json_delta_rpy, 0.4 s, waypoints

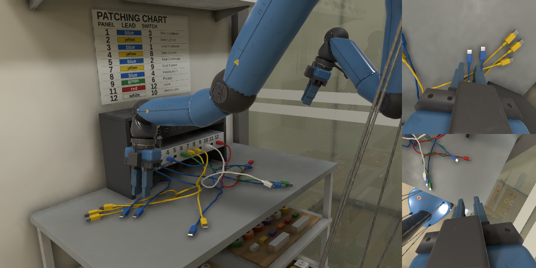R 384 -341 264, 39 8 -92, 57 -81 17, 24. L 580 264 65, -6 20 -98, 96 27 0, 24. Base. Camera -139 761 437, 67 -70 -24, -73 -69 -4

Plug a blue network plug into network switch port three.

{"right": {"position": {"x": 0.2, "y": 0.3, "z": 0.0}}, "left": {"position": {"x": -3.7, "y": 9.8, "z": -46.3}, "rotation": {"roll": 1.6, "pitch": 0.3, "yaw": -1.3}, "grip": 0.31}, "base": {"forward": 0.1, "left": 0.0, "turn_left": 0.0}}
